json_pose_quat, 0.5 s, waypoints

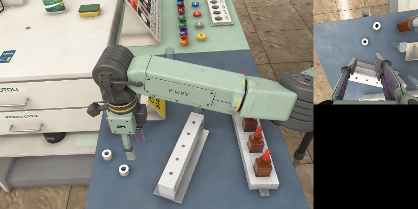R 800 200 129, -1 0 -100, -14 -99 0, 46. Base. Camera 697 639 715, 5 -70 -71, -100 1 -8
{"arm": {"position": [0.800, 0.200, 0.129], "rotation": [0.000, -0.997, 0.071, 0.004], "gripper": 0.046}, "base": [0.000, 0.000, 0.000]}

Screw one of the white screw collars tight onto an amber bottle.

{"arm": {"position": [0.841, 0.197, 0.081], "rotation": [0.001, -0.997, -0.077, 0.000], "gripper": 0.047}}
